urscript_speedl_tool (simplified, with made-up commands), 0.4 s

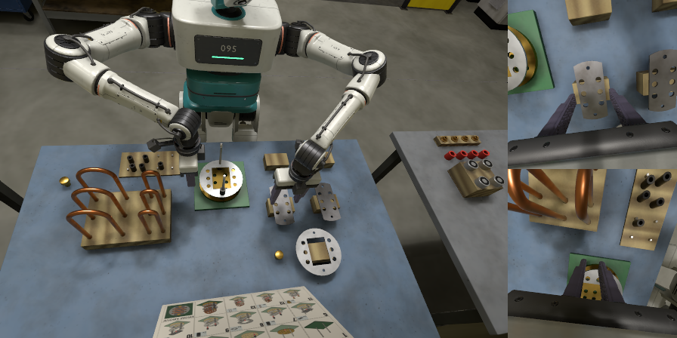R -90 766 434, 1 100 -1, -14 1 99, 27. L 221 791 394, -1 100 -1, 99 1 14, 73. Base. Camera 872, 12 84 53, 99 -15 0

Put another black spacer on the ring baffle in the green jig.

right: speedl(in_tool([0.199, 0.183, 0.031, 0.00, 0.00, 0.00]), a=5)
right: rq_move(202)
left: speedl(in_tool([0.000, 0.000, 0.000, 0.00, 0.00, 0.00]), a=5)
left: rq_move(110)
set_base([0.000, 0.000, 0.000])
